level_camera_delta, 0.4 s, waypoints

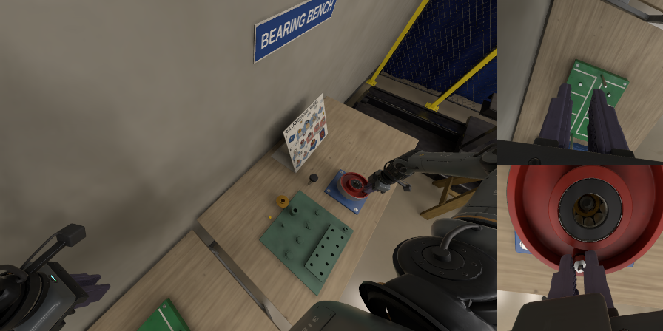R 616 797 335, -1 100 0, 39 0 92, 13. L -310 413 -40, 0 100 0, 86 0 -51, 21. Base. Head -34 59. Camera 1765, 0 86 51, 100 0 0

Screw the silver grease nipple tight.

R500500499500605500487 L500500500 B500500500
